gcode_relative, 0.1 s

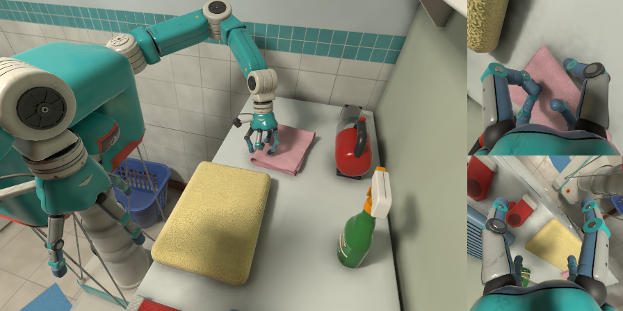R 341 -232 227, 0 0 -100, 0 100 0, 126, tips 0 -73 123, 72 0 123, 0 72 123, -72 0 123. L 505 253 32, 18 -28 -94, -98 8 -21, 46, tips 0 44 123, 19 0 91, 0 -15 123, -20 0 91. Camera 609 -388 568, -23 72 -66, 95 31 0

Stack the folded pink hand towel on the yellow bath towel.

T2 G91 G1 X-0.3 Y1.1 Z-0.9 A0.0 B0.0 C0.0 S46.2
